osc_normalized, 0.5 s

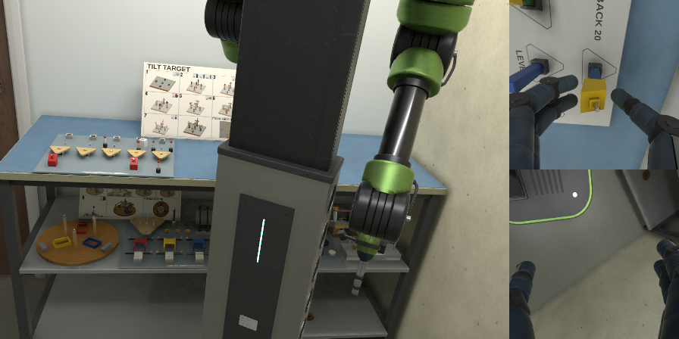R 129 -221 758, 21 0 -98, 98 0 21, 126, tips 0 -75 146, 12 74 147, -12 74 147. L 747 221 956, -2 -2 -100, 89 45 -2, 35, tips 0 27 146, 12 -25 146, -12 -25 147. Base. Camera -948 -214 1509, 86 28 -42, 36 -93 12

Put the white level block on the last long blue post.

[0.000, 0.000, 0.000, 0.000, 0.000, 0.000, -1.00, 0.000, 0.000, 0.000, 0.000, 0.000, 0.000, 0.000, 0.000, 0.000, -0.077, 0.064, 0.152, 0.000, 0.001, 0.007, 0.43, 0.000, 0.000, 0.000, 0.000, 0.001, 0.007, 0.000, 0.000, 0.000, 0.000, 0.000, 0.000]
